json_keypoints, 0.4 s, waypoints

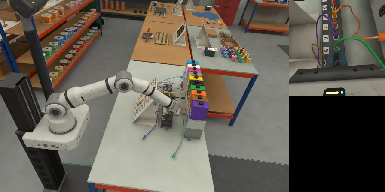R 732 276 82, 2 57 -82, 100 -3 0, 13. Base. Camera 568 -785 1066, -2 78 -62, 99 8 7
{"arm": {"points": [730.2, 207.3, 180.0, 715.5, 276.5, 81.6, 748.5, 275.6, 81.6]}, "base": [0.0, 0.0, 0.000]}

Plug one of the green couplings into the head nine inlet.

{"arm": {"points": [730.4, 212.7, 175.4, 721.7, 281.9, 77.3, 741.9, 281.4, 77.2]}}
